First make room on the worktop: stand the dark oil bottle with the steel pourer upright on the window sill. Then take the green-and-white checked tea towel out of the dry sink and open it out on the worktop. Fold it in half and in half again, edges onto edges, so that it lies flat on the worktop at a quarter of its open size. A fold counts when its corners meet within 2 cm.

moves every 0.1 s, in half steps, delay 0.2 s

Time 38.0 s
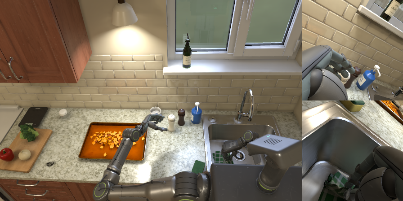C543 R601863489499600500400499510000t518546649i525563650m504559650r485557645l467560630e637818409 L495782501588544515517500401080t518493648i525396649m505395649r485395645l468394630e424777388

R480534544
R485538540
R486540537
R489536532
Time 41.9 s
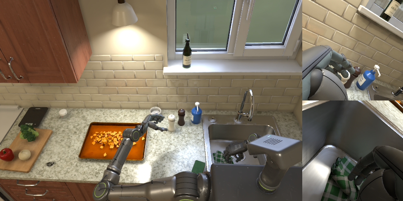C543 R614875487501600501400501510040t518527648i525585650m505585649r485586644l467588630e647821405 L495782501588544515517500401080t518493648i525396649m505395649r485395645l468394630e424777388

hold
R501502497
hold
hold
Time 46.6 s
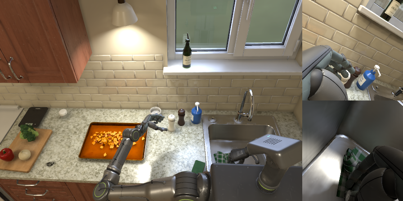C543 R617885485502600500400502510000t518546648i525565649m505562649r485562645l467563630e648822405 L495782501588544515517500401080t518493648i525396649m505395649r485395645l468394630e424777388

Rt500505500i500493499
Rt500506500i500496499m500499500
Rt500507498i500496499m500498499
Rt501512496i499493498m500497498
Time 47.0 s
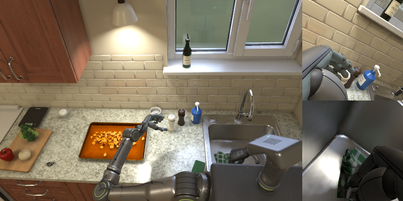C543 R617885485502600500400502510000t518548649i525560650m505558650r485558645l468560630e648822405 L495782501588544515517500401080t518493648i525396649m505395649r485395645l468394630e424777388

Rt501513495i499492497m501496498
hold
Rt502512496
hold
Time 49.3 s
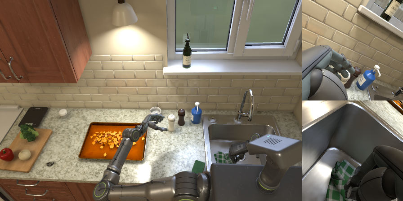C543 R614868486502600500400502510000t517548649i525559649m505559649r485560645l468562630e646821405 L495782501588544515517500401080t518493648i525396649m505395649r485395645l468394630e424777388

Rt501504499
Rm500499500
hold
hold
Rt502503499
Ri500503500
hold
Rt501504499
Ri501503500
hold
hold
hold
hold
hold
Rt501503499
hold
hold
Rt501504499
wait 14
Rt501503499
hold
hold
hold
hold
hold
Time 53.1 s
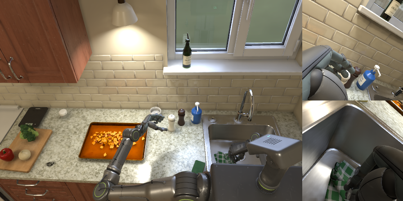C543 R614868486502600500400502510000t516547648i525558649m505560649r485561645l467564630e646821405 L495782501588544515517500401080t518493648i525396649m505395649r485395645l468394630e424777388

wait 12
Rt501500499i501510502m500504500r500504500l499503500
Rt501488500i502517502m500514500r500509500l499512501
Rt501478500i502525502m500523501r500522500l499518501
Rt501478500i500521500m500517500r500518500l500520500
Ri499515498m500513499r501510499l501513499
Rm500506499r500507500l501508499
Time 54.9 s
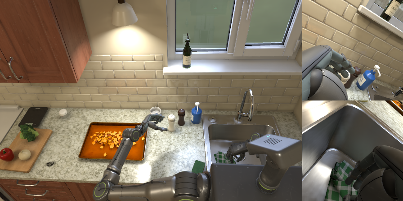C543 R614868486502600500400502510035t517528648i527582651m505581650r485581645l466582631e646821405 L495782501588544515517500401080t518493648i525396649m505395649r485395645l468394630e424777388

Rt500499500i499503499m500504500
hold
Ri499500500
Rt501501500i499499500
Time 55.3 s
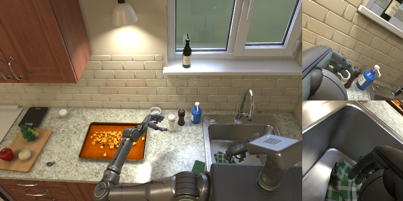C543 R614868486502600500400502510046t517523648i525588649m505587649r485587645l467590630e646821405 L495782501588544515517500401080t518493648i525396649m505395649r485395645l468394630e424777388

hold
R501496497i500499500
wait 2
R506504498
R513514495
R521522494
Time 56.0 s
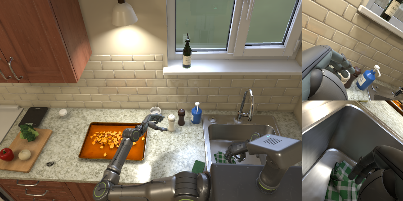C543 R614868486502600500400502510045t518524648i525587650m505587649r485587645l467590630e646821405 L495782501588544515517500401080t518493648i525396649m505395649r485395645l468394630e424777388

R527528492
R527532492
R525534493
R521536492
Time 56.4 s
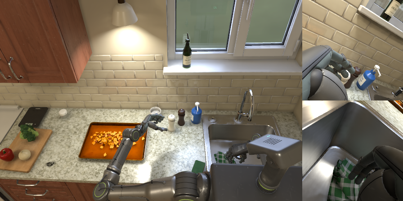C543 R617871485502600500400502510045t518524648i525587650m505587649r485587645l467590630e649822404 L495782501588544515517500401080t518493648i525396649m505395649r485395645l468394630e424777388

R516538496
R511536496501500502500
R506534498
R503524497
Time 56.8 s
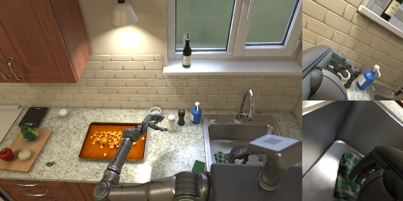C543 R620878484502600500400502510045t518524648i525587650m505587649r485587645l467590630e651822403 L495782501588544515517500401080t518493648i525396649m505395649r485395645l468394630e424777388

hold
R501504497
hold
hold
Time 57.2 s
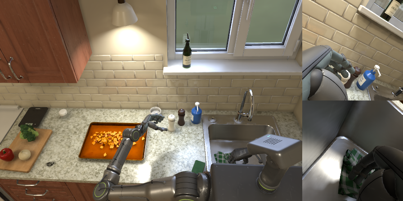C543 R621882484501600500400501510045t518524648i525587650m505587649r485587645l467590630e651822403 L495782501588544515517500401080t518493648i525396649m505395649r485395645l468394630e424777388

R502500499
R502504499
R502508499
R502510499
R501512497
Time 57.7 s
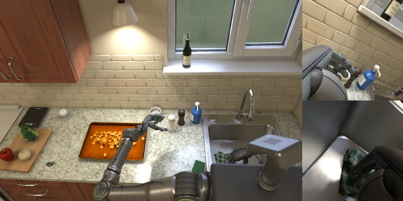C543 R621882484501600500400501510045t518524648i525587650m505587649r485587645l467590630e651822403 L495782501588544515517500401080t518493648i525396649m505395649r485395645l468394630e424777388

R501512497
R501512497
R501512497
R501514497
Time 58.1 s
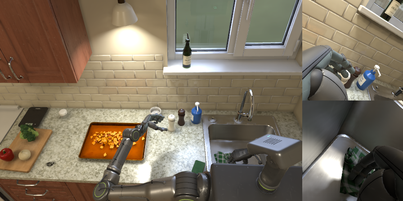C543 R621885484501600500400501510045t518524648i525587650m505587649r485587645l467590630e651822403 L495782501588544515517500401080t518493648i525396649m505395649r485395645l468394630e424777388

R501498497
Ri500501500
hold
hold
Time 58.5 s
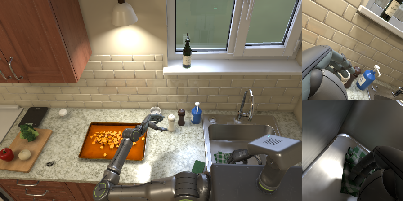C543 R620885484500600500400500509044t518524648i525587649m505587649r485587645l467590630e651822404 L495782501588544515517500401080t518493648i525396649m505395649r485395645l468394630e424777388

hold
hold
Rt500502500i500498500m500498500r500497500l500499500
R504498499t500504500i500495500m500495500r500494500l500496500
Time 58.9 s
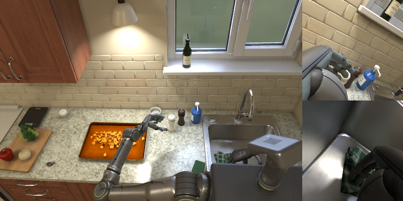C543 R621885484501600500400501510045t518524648i525587649m505587649r485587645l467590630e651822403 L495782501588544515517500401080t518493648i525396649m505395649r485395645l468394630e424777388

Rt500504500
Rt500504500i500495500m500495500r500494500l500496500
R501498497t500504500i500495500m500495500r500494500l500495500
Ri500495500m500495500r500494500l500495500
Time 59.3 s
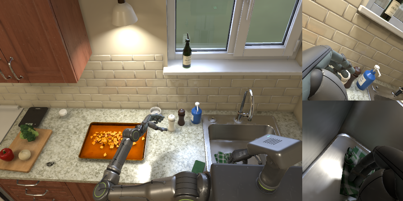C543 R621885484501600500400501510037t518528648i525583649m505582649r485582645l467586630e651822403 L495782501588544515517500401080t518493648i525396649m505395649r485395645l468394630e424777388

Rt500504500i500495500m500495500r500494500l500495500
Rt499504500i500495500m500495500r500494500l500494500
Rt499504500i500495500m500495500r500494500l500494500
Rt500504500i500495500m500495500r500494500l500494500
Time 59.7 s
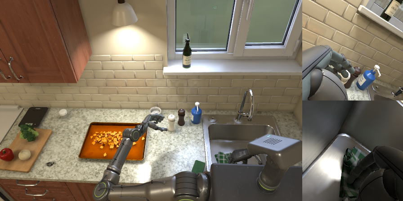C543 R621885484501600500400501510026t518532648i525576649m505576649r485574645l467580630e651822403 L495782501588544515517500401080t518493648i525396649m505395649r485395645l468394630e424777388

Rt500504500i500495500m500495500r500494500l500494500
Rt500504500i500494500m500495500r500494500l500494500
Rt500504500i500494500m500495500r500494500l501494500
Rt500505500i500494500m500495500r500494499l501494500
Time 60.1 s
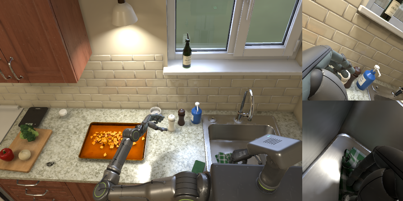C543 R621885484501600500400501510015t518537648i525570649m505569649r485566645l467572630e651822403 L495782501588544515517500401080t518493648i525396649m505395649r485395645l468394630e424777388

Rt500505500i500494500m500495500r500494499l500494500
Rt500505500i500494500m500495500l500494500
Rt500505500i500493499m500495500l500495500
Rt500505500m500495500
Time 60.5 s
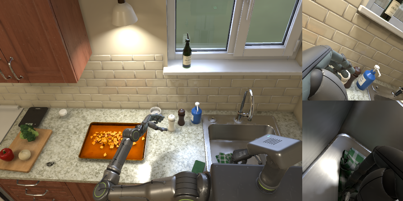C543 R621885484501600500400501510002t518543648i525563650m505563649r485559644l467564630e651822403 L495782501588544515517500401080t518493648i525396649m505395649r485395645l468394630e424777388

Rt500506500m500496500
Rt500505499m500499499
Rt501510497i499493498m500497498
Rt501514496i499491497m500496498
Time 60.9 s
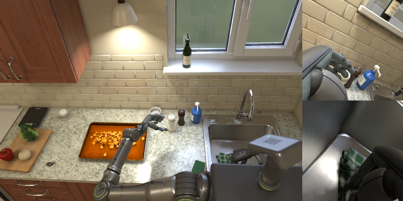C543 R621885484501600500400501510000t517544649i525561650m505559650r485558644l467560630e651822403 L495782501588544515517500401080t518493648i525396649m505395649r485395645l468394630e424777388

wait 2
R502496499
hold
Rt501513496
hold
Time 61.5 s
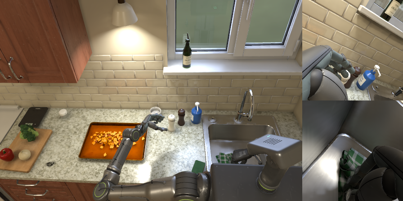C543 R621885484501600500400501510000t517545649i525561650m504558649r485558644l467560630e651822403 L495782501588544515517500401080t518493648i525396649m505395649r485395645l468394630e424777388

R501498497
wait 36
R499482498
R497464497
R493446498
R489434498
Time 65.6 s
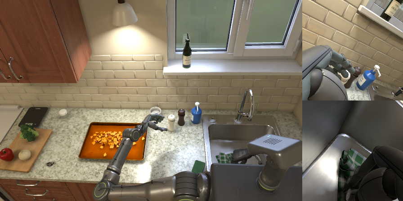C543 R621884484501600500400501510000t517545649i526561650m504558649r485558644l467560630e651822403 L495782501588544515517500401080t518493648i525396649m505395649r485395645l468394630e424777388

R489428498
R487424499
R489426498
R487424499
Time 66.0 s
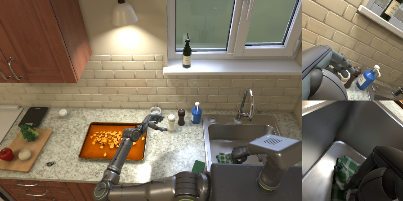C543 R619873484501600501400501510000t517545649i526561650m504558649r485558644l467560630e649822403 L495782501588544515517500401080t518493648i525396649m505395649r485395645l468394630e424777388

R486424497499502503500
R482418498500504504500
R480404497501506508500
R474390499502508510500
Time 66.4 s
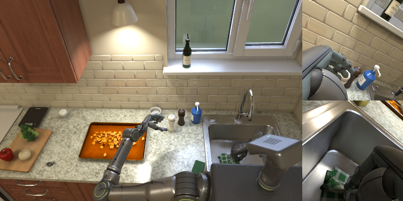C543 R616861484500600501401500510000t517545649i526561650m504558649r485558644l467560630e648822404 L495782501588544515517500401080t518493648i525396649m505395649r485395645l468394630e424777388

R471376498502510512500
R467370498502512512500
R467366498501512515500
R466366496501514515500
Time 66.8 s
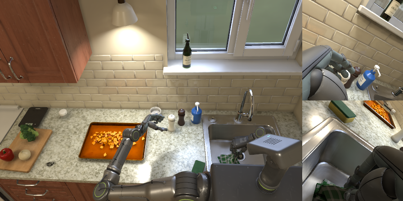C543 R612843484495600502401495515000t517545649i526561650m504558649r485558644l467560630e647820407 L495782501589544515517500401080t518493648i525396649m505395649r485395645l468394630e424777388

R467366498501514515500
R467366498501514515500
R468366499501514515500
R468364499504514516500
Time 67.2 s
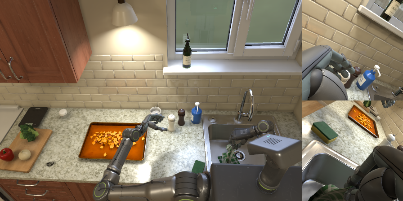C543 R605821484488599504403487523000t517545649i526561650m504558649r485558644l467560630e646817413 L495782501588544515517500401080t518493648i525396649m505395649r485395645l468394630e424777388

R469364503504514516500
R472364506506516515500
R475364512505518513500
R476364516505520513500
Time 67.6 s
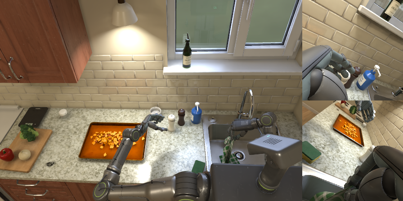C543 R599798485480598508407479530000t517545649i526561650m504558649r485558644l467560630e646811422 L495782501589544515517500401080t518493648i525396649m505395649r485395645l468394630e424777388

R476364516505520513500
R476364516505520513500
R478364515507520512500
R479364517507520512500
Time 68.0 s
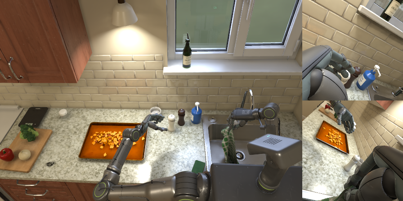C543 R595776488474596513413471540000t517545649i526561650m504558650r485558644l467560630e646801433 L495782501588544515517500401080t518493648i525396649m505395649r485395645l468394630e424777388

R479364517507520512500
R479366517507520512500
R477368517507520512500
R477370517507520512500
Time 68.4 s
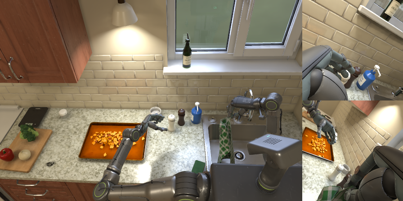C543 R591754492470593519420464548000t517545649i526561650m504558650r485558644l467560630e646787445 L495782501588544515517500401080t518493648i525396649m505395649r485395645l468394630e424777388

R477378517509520512500
R479388517508520510500
R478396515508518510500
R478400515507518508500
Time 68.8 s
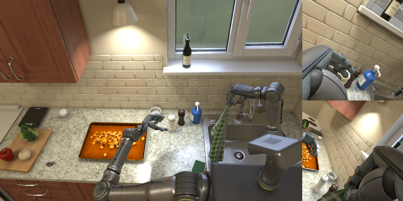C543 R586733496466590526429457555000t517545649i526561650m504558650r485558644l467560630e643773454 L495782501588544515517500401080t518493648i525396649m505395649r485395645l468394630e424777388

R479400517507518508500
R479400517507518508500
R479402517507518508500
R480408514509518507500
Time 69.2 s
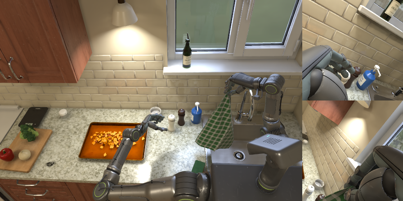C543 R582716499466588533436452561000t517545649i526561650m504558650r485558644l467560630e639760459 L495782501588544515517500401080t518493648i525396649m505395649r485395645l468394630e424777388

R483424511507516506500
R488442507506512504500
R493464503
hold
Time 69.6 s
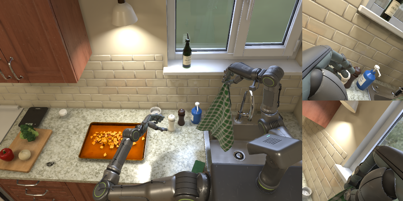C543 R578702502466585539444448565000t517545649i526561650m504558650r485558644l467560630e635749462 L495782501588544515517500401080t518493648i525396649m505395649r485395645l468394630e424777388

hold
hold
hold
hold
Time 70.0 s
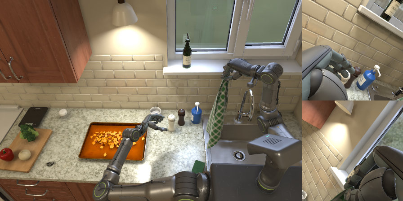C543 R578699503466585541446447565000t517545649i526561650m504558650r485558644l467560630e635747462 L495782501588544515517500401080t518493648i525396649m505395649r485395645l468394630e424777388

hold
hold
R505498496
hold
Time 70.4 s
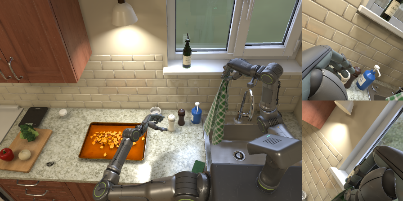C543 R578699503466585541446447565000t517545649i526561650m504558650r485558644l467560630e634747462 L495782501588544515517500401080t518493648i525396649m505395649r485395645l468394630e424777388

hold
hold
hold
hold
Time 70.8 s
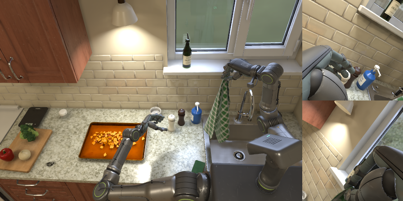C543 R578699503466585541446447565000t517545649i526561650m504558650r485558644l467560630e635747462 L495782501588544515517500401080t518493648i525396649m505395649r485395645l468394630e424777388

hold
hold
hold
hold
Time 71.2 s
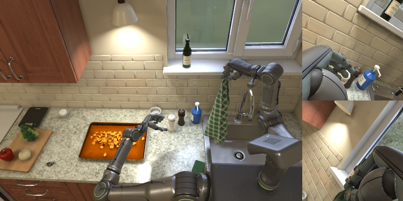C543 R578699503466585541446447565000t517545649i526561650m504558650r485558644l467560630e635747462 L495782501588544515517500401080t518493648i525396649m505395649r485395645l468394630e424777388

hold
hold
hold
hold
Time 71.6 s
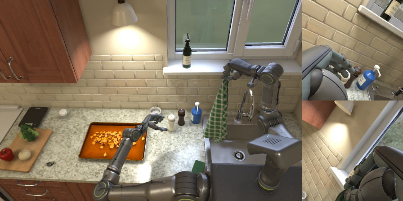C543 R578699503466585541446447565000t517545649i526561650m504558650r485558644l467560630e635747462 L495782501588544515517500401080t518493648i525396649m505395649r485395645l468394630e424777388

hold
hold
hold
hold
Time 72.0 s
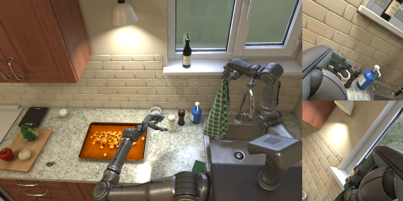C543 R578699503466585541446447565000t517545649i526561650m504558650r485558644l467560630e635747462 L495782501588544515517500401080t518493648i525396649m505395649r485395645l468394630e424777388

hold
hold
hold
hold
